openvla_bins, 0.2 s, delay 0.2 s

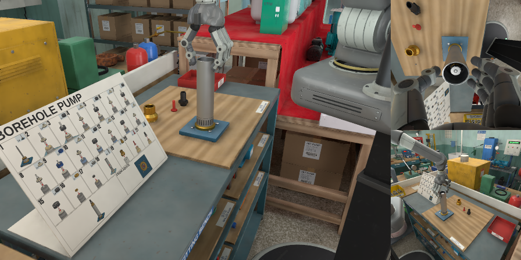R 34 -226 1021, 2 89 46, 89 19 -40, 73, tips 0 -48 176, 30 42 178, 0 48 179, -30 41 178. Base. Camera 546, 0 -88 -47

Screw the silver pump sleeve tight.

129 128 129 128 57 91 122 128 128 128 128 128 128 128 128 128 128 128 128 128 128 128
